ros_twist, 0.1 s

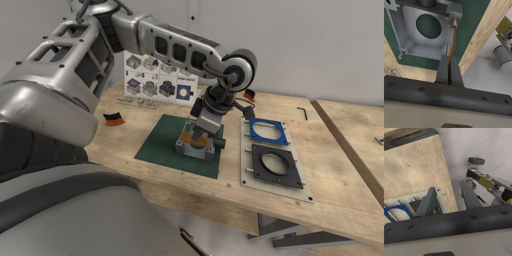R 361 -265 177, 0 0 -100, -94 -34 0, 48. L 321 184 115, -12 32 -94, -94 -33 0, 3. Base. Head 35 45. Camera 106 47 401, 58 41 -71, 58 -82 0

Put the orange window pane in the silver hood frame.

right_twist: {linear: {x: 0.000, y: 0.000, z: 0.000}, angular: {x: 0.00, y: 0.00, z: 0.00}}
right_gripper: {position: 0.048}
left_twist: {linear: {x: 0.003, y: 0.006, z: -0.021}, angular: {x: 0.00, y: 0.00, z: 0.00}}
left_gripper: {position: 0.000}
cmd_vel: {linear: {x: 0.000, y: 0.000}, angular: {z: 0.00}}
head: {pan: 0.00, tilt: 0.00}
